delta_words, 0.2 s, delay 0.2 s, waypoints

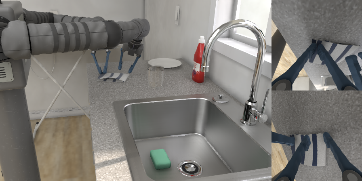R -54 421 1311, -29 90 33, 95 31 -2, 40. L -177 443 1316, 10 92 -38, 99 -12 -2, 4. Camera 1373, 0 39 92, 100 0 0

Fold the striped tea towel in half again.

R down 6 tipaway 0 L right 1 down 2 tipleft 1 open 3
